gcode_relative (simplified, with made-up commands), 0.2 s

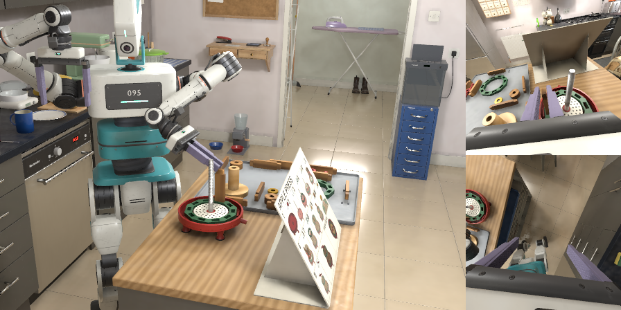R 360 -230 1260, 0 0 -100, -34 -94 0, 128. L 514 219 1064, 53 68 -50, 79 -62 0, 18. Base. Camera 1996 -168 1679, -90 27 -35, 28 96 2

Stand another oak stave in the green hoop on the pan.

T2 G91 G1 X-0.3 Y9.0 Z15.9 A-4.0 B2.9 C3.1 S18.0
